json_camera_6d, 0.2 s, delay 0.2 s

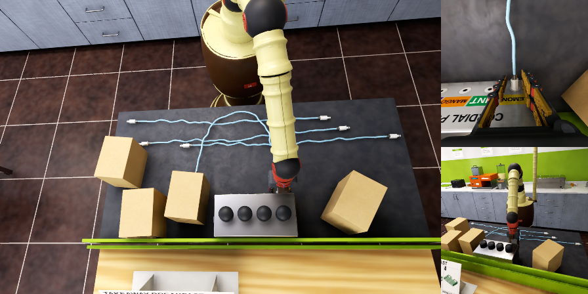R 228 170 1076, 11 41 91, 99 -3 -10, 36. Base. Camera 1148, -11 -36 -93
{"arm": {"position": [0.228, 0.170, 1.076], "rotation": [0.013, -0.911, 0.411, 0.994, -0.032, -0.102], "gripper": 0.036}, "base": [0.000, 0.000, 0.000]}

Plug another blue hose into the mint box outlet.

{"arm": {"position": [0.195, 0.126, 1.040], "rotation": [0.074, -0.911, 0.406, 0.992, 0.026, -0.123], "gripper": 0.036}, "base": [0.000, 0.000, 0.000]}
